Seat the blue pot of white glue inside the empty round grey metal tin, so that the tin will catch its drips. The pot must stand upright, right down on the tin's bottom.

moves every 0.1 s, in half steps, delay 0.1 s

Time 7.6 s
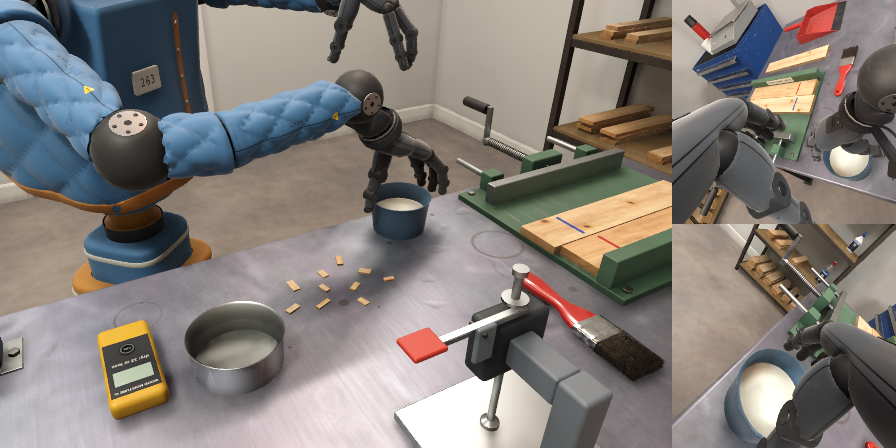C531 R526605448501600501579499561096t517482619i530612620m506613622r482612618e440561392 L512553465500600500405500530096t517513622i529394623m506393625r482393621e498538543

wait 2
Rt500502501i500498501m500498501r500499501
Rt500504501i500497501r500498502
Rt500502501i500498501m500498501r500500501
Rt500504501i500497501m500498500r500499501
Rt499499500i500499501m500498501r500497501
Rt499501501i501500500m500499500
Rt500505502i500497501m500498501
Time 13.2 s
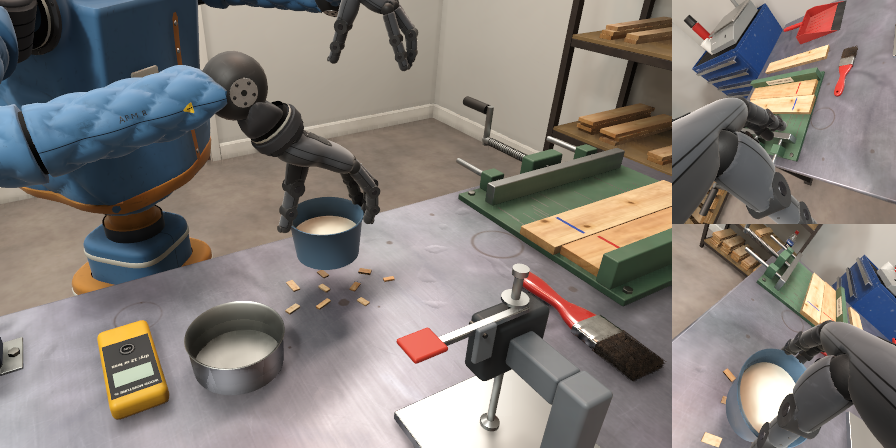C531 R493590402501600500592499539096t517490623i529604624m506604625r483596621e400549362 L512553465500600500405500530096t517513622i529394623m506393625r482393621e498538543

R458492445500510500500
R457496447500508502500
R461496449500508500500
R461496449500508500500
R461496451500508500500
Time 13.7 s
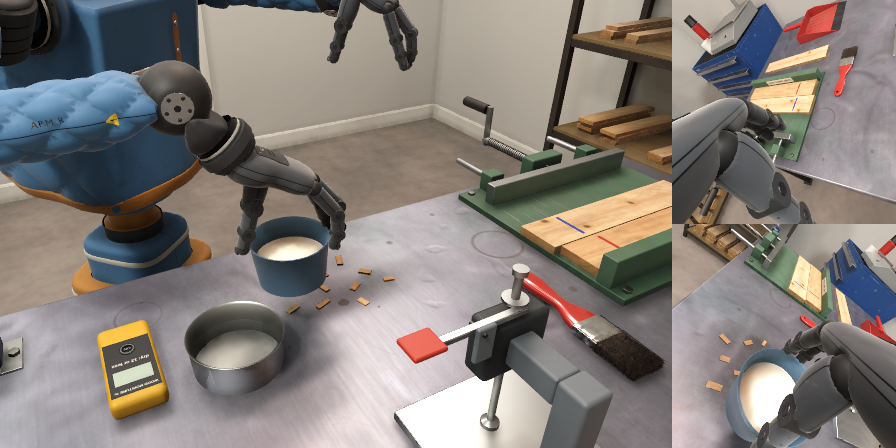C531 R482589387502600501595498532096t517490623i529604624m506604625r483596621e384544359 L512553465500600500405500530096t517513622i529394623m506393625r482393621e498538543

R465494456500508502500
R469494458500508500500
R471494460498508500500
R470496462498506500500
R474496468500504500500
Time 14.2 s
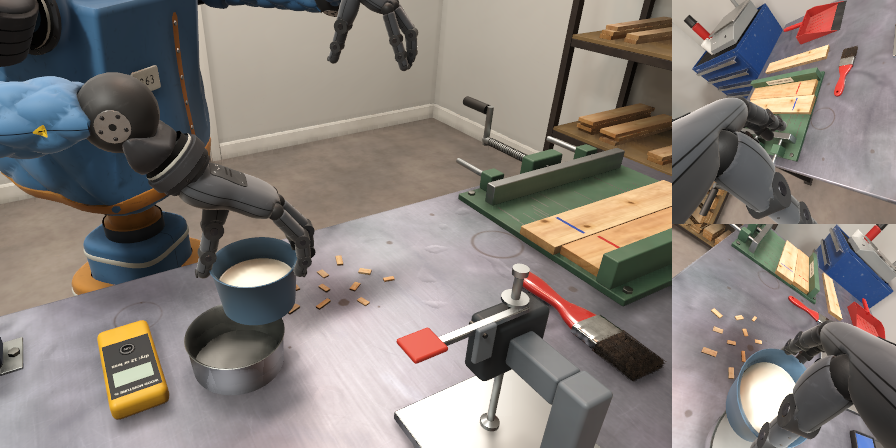C531 R474589376501600500597499525096t517490623i529604624m506604625r483596621e375539359 L512553465500600500405500530096t517513622i529394623m506393625r482393621e498538543

R480496473500504500500
R483496479500504500500
R485496483500504500500
R489496491
R492494495
